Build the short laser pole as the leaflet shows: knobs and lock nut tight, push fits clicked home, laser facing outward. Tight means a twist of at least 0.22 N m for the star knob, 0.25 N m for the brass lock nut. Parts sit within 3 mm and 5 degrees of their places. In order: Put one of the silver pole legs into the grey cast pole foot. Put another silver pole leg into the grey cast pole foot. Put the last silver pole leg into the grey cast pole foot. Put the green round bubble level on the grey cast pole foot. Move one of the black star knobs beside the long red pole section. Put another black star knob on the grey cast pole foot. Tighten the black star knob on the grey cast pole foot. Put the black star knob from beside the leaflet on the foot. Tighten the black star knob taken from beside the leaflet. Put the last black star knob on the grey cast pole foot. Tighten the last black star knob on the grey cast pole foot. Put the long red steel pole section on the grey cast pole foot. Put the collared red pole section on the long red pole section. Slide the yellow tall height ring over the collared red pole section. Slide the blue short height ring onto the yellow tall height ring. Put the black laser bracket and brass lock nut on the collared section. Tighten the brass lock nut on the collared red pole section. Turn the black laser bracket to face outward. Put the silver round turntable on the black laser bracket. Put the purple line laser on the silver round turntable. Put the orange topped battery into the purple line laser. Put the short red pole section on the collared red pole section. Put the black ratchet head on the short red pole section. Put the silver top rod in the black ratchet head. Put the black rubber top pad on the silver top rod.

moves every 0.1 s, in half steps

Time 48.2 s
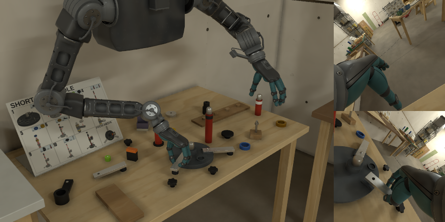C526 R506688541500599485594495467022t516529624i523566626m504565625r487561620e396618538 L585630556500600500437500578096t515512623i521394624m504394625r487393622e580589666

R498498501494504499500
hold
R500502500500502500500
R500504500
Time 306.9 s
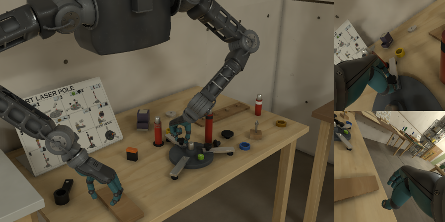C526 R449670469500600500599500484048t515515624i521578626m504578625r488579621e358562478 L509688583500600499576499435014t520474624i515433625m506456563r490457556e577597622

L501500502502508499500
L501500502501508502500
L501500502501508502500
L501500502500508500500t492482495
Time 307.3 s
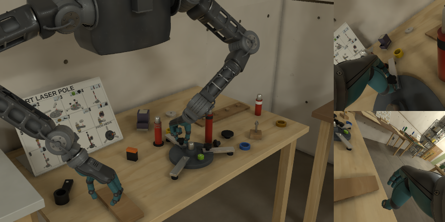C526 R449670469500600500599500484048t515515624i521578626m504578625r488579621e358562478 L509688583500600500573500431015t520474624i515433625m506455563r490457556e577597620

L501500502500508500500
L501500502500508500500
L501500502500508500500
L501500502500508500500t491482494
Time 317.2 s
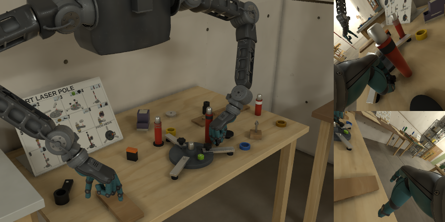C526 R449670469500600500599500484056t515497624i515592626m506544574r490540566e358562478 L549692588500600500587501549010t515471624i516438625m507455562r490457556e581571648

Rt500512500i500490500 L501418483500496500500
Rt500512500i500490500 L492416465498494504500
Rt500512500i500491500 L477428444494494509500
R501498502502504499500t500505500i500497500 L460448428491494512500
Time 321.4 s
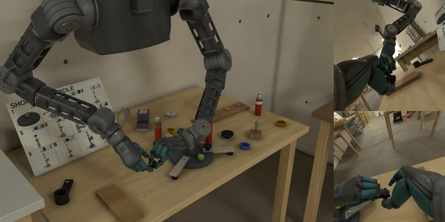C526 R479674519554571546529535411030t515516625i515577626m506544575r490540566e364602548 L483678522445570454554571545009t516471624i515438625m507455562r490457556e551616625

R506508506 Lt500490498i502511497
R507508507
R507508507
R506508506
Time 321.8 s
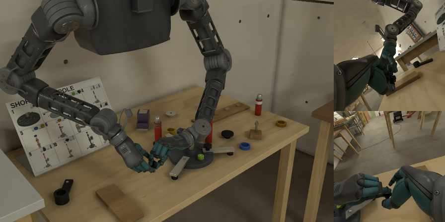C526 R480676520554571546529535411030t515516625i515577626m506544575r490540566e366603549 L483678522445570454554571545010t515471624i516438625m507455562r490457556e551616625

R505508504
R502506503
hold
hold
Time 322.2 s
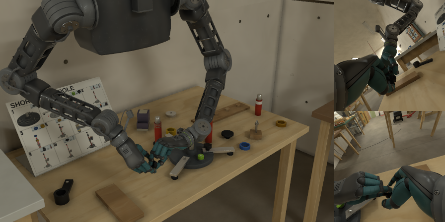C526 R481677521554571546529535411030t515516625i515577626m506544575r490540566e367603550 L483678522445570454554571545010t515471624i516438625m507455562r490457556e551616625

hold
Rt500506500i500494500
hold
Rt500505500i500494500
Rt500505500i500494500
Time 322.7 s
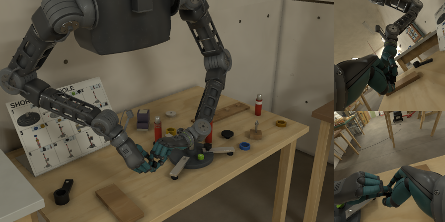C526 R481677521554571546529535411021t515522625i515571626m506544575r490540566e367603550 L483678522445570454554571545010t515471624i516438625m507455562r490457556e551616625

Rt500504500i500494500
Rt500505500i500498500
Rt500505499i500499499
Rt500501499i500496499
Rt501505499i501489498m500500499r500500499 Lt502489497
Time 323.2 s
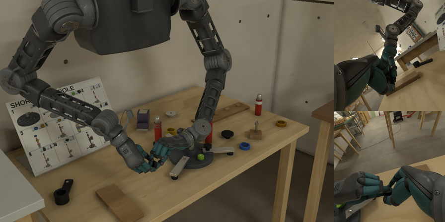C526 R481677521554571546529535411016t515526624i515570626m506544575r490540566e367603550 L483678522445570454554571545010t515471624i516438625m507455562r490457556e551616625

Rt501510498i502484497m500500497r500500497
Rt501515496i502482495
Rm500500497r500500497
Rm500500497r500500497
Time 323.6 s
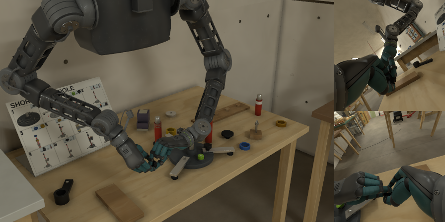C526 R481677521554571546529535411014t515526624i515567626m506544571r490540563e367603550 L483678522445570454554571545010t516471624i516438625m507455562r490457556e551616625

Rm500500497r500500497
R500500500m500500497r500500497
hold
Rm500500497r500501497
Lt500495499i500505499
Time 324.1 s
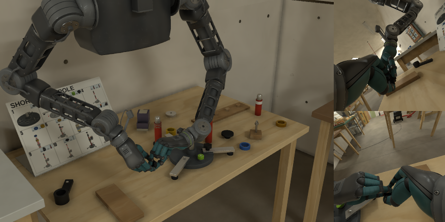C526 R481677521554571546529535411015t515526624i515567626m506544567r490541559e367604550 L483678522445570454554571545009t516471624i516438625m507455562r490457556e551616625

Rm500500497r500501498 Lt499500500i500501500
Lt500502500i500498500
Rm500501498r500501499 Lt500504500i500496500
Lt500505500i500493500m500500502r500501502
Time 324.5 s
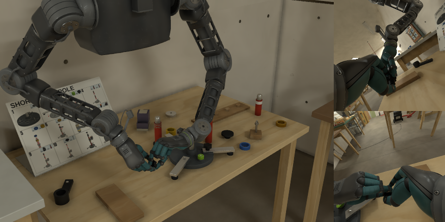C526 R481677521554571546529535411015t515526624i515567625m507544564r490542557e367604550 L484678522445570454554571545015t516474624i516435626m507455562r490457556e551616625

Lm500503504r500501505
Lt500501500m500501508r500501505
Lm500501507r500501506
Li499500500m500500506r500501505
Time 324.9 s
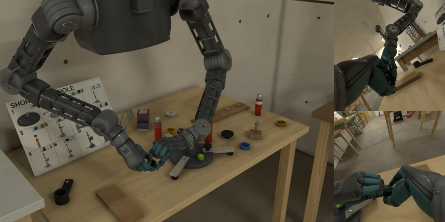C526 R481677521554571546529535411015t515526624i515567625m507545563r490542556e367603550 L483678522445570454554571545018t515477624i516430626m507457571r490459563e551616625

Lm500500504r500501504
hold
hold
L512484511
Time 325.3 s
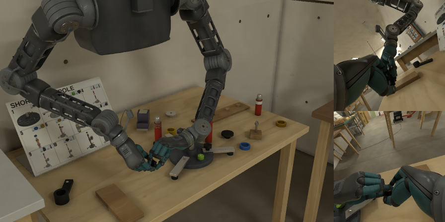C526 R481677521554571546529535411015t515526624i515567625m507545563r490542556e367603550 L484677522445570454554571545018t515476624i515430626m507457574r490460566e551616625

L526466524501500497500
L547456534504498495500
L563454541509498492500
L575464545514498489500e574430536
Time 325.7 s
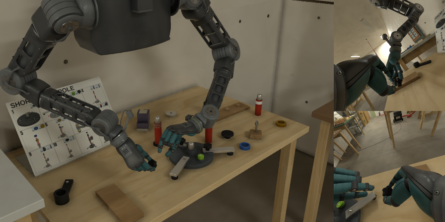C526 R481677521554571546529535411015t515526624i515567625m507545563r490542556e367603550 L495668531450575457557566550018t516476624i515430626m507457574r490460566e561608633

L583474543518496484500
Rt500514497m500500499r500501499 L587482538522494479500
R501500502 L586486536524494478500
R507496507494496501500 L586492536524494478500
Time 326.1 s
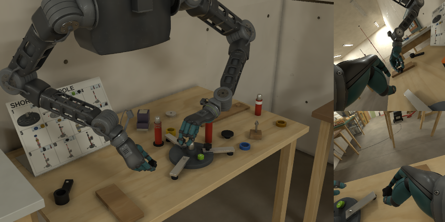C526 R481677521554571545529535411016t514525624i515567625m507545563r490543555e367604550 L514665540464588469563547562018t516476624i515430626m507457574r490460566e577590638

R515492517486490504500 L585496541522494479500e547418508
R523488526479486508500 L583502550521492480500
R529486531473482510500 L578510557520488483500
R533486534471480511500 L571516564518486484500
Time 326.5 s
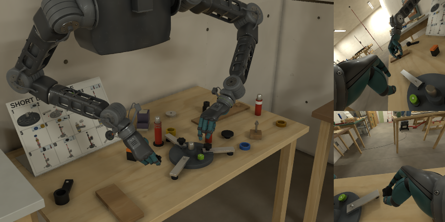C526 R486674527544581538538521410016t514525624i515567625m507545562r490543555e371604556 L533666552479596482563527573018t516476624i515430626m507457574r490460566e584574642

R533488534471480511500 L564518569518486484500
R533488531474478511500t502516496i503485496e527512516 L563522567517484485500
R535490533474478511500e521518496 L565524566517484485500
R537492536475478513500e524524485 L565524566517484485500
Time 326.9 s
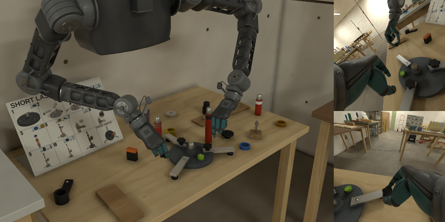C526 R493673534531591527551507415015t514525624i516567625m507545562r490543555e377607560 L547671567492599493556511582018t516476624i515430626m507457574r490460566e584564649

R538494542478478514500e528528480 L562524565515486486500
R542496545478476514500e535534469 L550520554511488488500
R546500544478476514500e544542456 L532512537508492490500
R546504544479476515500e553542453 L517506516504496495500
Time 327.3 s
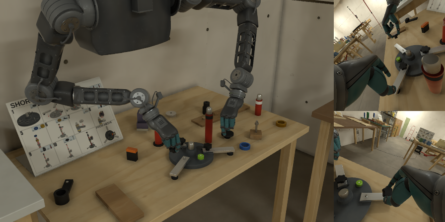C526 R502672543517597514565500424015t514525624i516567625m507545562r490543555e384615554 L556675577500600500550500587018t516476624i515430626m507457574r490460566e582558652

R545506545480474517500e561536469
R543512546481474519500e564526493 L501500502
R540518546483476518500
R531528535489482512500
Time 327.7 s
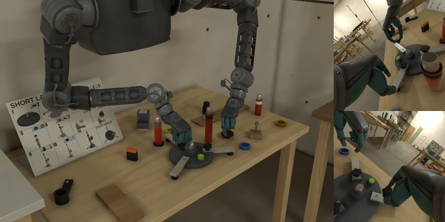C526 R511676552503600502578499438015t514525624i516567625m507545562r490543555e398621551 L557675578500600500550500587018t516476624i515430626m507457574r490460566e582557653

R521534522494488509500
R508524509
R502508503
hold
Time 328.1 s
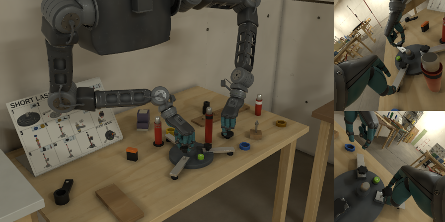C526 R512680554500600500580500441015t514525624i516567625m507545562r490543555e402622551 L557675577500600500550500587018t516476624i515430626m507457574r490460566e582557653

Rt503516496i501485496
hold
hold
R500508500
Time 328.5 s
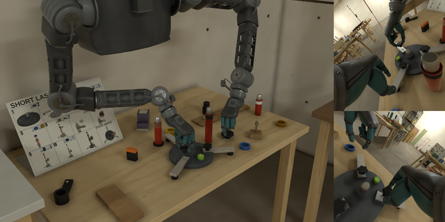C526 R512680554500600501580500441015t515525624i515567625m507545562r490543555e402622551 L557675577500600500550500587018t516476624i515430626m507457574r490460566e582557653

R500518500
R502520499
R500518500
R500510500
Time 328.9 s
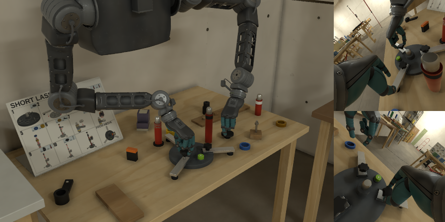C526 R512684554500600500580500441015t515526624i515567625m507545562r490543555e403622551 L557675577500600500550500587018t516476624i515430626m507457574r490460566e582557653

hold
R500500500
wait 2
R500502500
hold
R502502499
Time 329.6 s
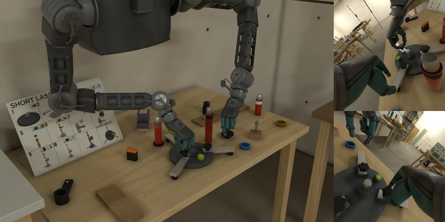C526 R512685554500600501580500441015t515526624i515567625m507545562r490543555e403622551 L557675577500600500550500587018t516476624i515430626m507457574r490460566e582557653

hold
R500502500
R500504500
R499504498
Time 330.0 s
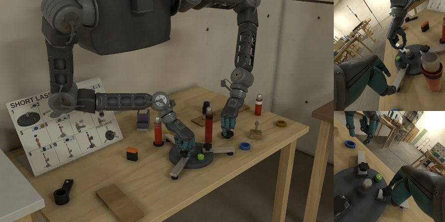C526 R512685554500600501580500441015t515526624i515567625m507545562r490543555e403622551 L557675577500600500550500587018t516476624i515430626m507457574r490460566e582557653

R499504498
Rt501515496
R500502500
R501502502
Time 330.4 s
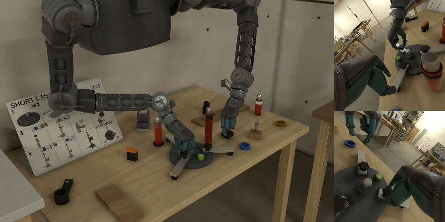C526 R512686554500600500580500440015t515526624i515567625m507545562r490543555e403622551 L557675577500600500550500587018t516476624i515430626m507457574r490460566e582557653

R501502502
hold
R502502499
hold
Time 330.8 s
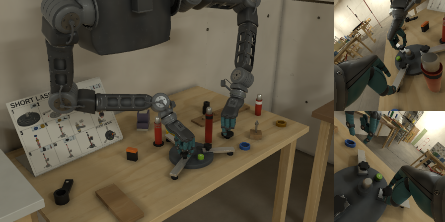C526 R512686554500600500580500441015t515526624i515567626m507545562r490543555e404622551 L557675577500600500550500587018t516476624i515430626m507457574r490460566e582557653

R501504502
R501504502
R500504500
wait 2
Rt501505499i501495499m500500501r500500501
Rt500496500i500504500m500500502r500499502
Rt498496500i502505500m500500503
